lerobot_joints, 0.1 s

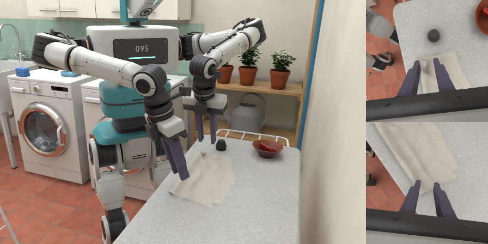R joints 99 16 -108 63 -63 68 -54, 583 -43 948, 2 29 -96, 100 6 4, 32. L joints 106 21 -112 94 110 -89 18, 416 131 946, -19 21 -96, 75 66 0, 32. Torso joints 373. Camera 1225 -338 1345, -85 40 -35, 42 91 1
{"right_j1.pos": 99.1, "right_j2.pos": 16.2, "right_j3.pos": -108.1, "right_j4.pos": 62.6, "right_j5.pos": -62.8, "right_j6.pos": 68.3, "right_j7.pos": -53.5, "right_grip.pos": 25, "left_j1.pos": 106.4, "left_j2.pos": 21.4, "left_j3.pos": -112.0, "left_j4.pos": 93.9, "left_j5.pos": 110.1, "left_j6.pos": -89.0, "left_j7.pos": 17.9, "left_grip.pos": 25, "t1.pos": 373.1}

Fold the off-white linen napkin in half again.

{"right_j1.pos": 101.1, "right_j2.pos": 17.6, "right_j3.pos": -110.7, "right_j4.pos": 68.0, "right_j5.pos": -64.7, "right_j6.pos": 62.0, "right_j7.pos": -36.8, "right_grip.pos": 25, "left_j1.pos": 107.2, "left_j2.pos": 23.5, "left_j3.pos": -112.5, "left_j4.pos": 95.0, "left_j5.pos": 109.5, "left_j6.pos": -86.7, "left_j7.pos": 17.8, "left_grip.pos": 25, "t1.pos": 373.1}
